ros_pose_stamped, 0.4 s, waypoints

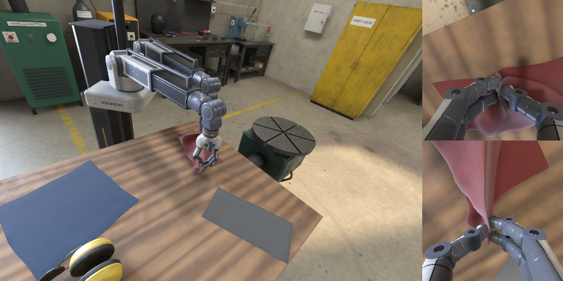R 515 -580 65, 1 0 -100, 98 18 1, 0, tips 0 -12 144, 12 2 146, -12 2 146. L 488 -356 62, 0 0 -100, 37 -93 0, 0, tips 0 18 144, 12 4 144, -12 3 144. Camera 500 -1153 609, 3 80 -60, 99 7 14
right_pose: {position: {x: 0.5147, y: -0.5797, z: 0.0647}, orientation: {x: 0.642, y: 0.767, z: 0.003, w: 0.005}}
right_gripper: {position: 0.0000}
right_thumb: {thumb_x: 0.0000, thumb_y: -0.0121, thumb_z: 0.1440}
right_index: {index_x: 0.0115, index_y: 0.0023, index_z: 0.1460}
right_middle: {middle_x: -0.0115, middle_y: 0.0022, middle_z: 0.1465}
left_pose: {position: {x: 0.4881, y: -0.3557, z: 0.0619}, orientation: {x: 0.982, y: 0.187, z: -0.002, w: 0.001}}
left_gripper: {position: 0.0000}
left_thumb: {thumb_x: 0.0000, thumb_y: 0.0184, thumb_z: 0.1437}
left_index: {index_x: 0.0115, index_y: 0.0042, index_z: 0.1443}
left_middle: {middle_x: -0.0115, middle_y: 0.0027, middle_z: 0.1443}

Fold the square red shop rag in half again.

right_pose: {position: {x: 0.5150, y: -0.5796, z: 0.0658}, orientation: {x: 0.643, y: 0.766, z: 0.006, w: 0.005}}
right_thumb: {thumb_x: 0.0000, thumb_y: 0.0118, thumb_z: 0.1303}
right_index: {index_x: 0.0115, index_y: -0.0172, index_z: 0.1350}
right_middle: {middle_x: -0.0115, middle_y: -0.0187, middle_z: 0.1343}
left_pose: {position: {x: 0.4882, y: -0.3555, z: 0.0622}, orientation: {x: 0.982, y: 0.188, z: -0.002, w: 0.000}}
left_thumb: {thumb_x: 0.0000, thumb_y: -0.0044, thumb_z: 0.1327}
left_index: {index_x: 0.0115, index_y: 0.0191, index_z: 0.1351}
left_middle: {middle_x: -0.0115, middle_y: 0.0179, middle_z: 0.1354}
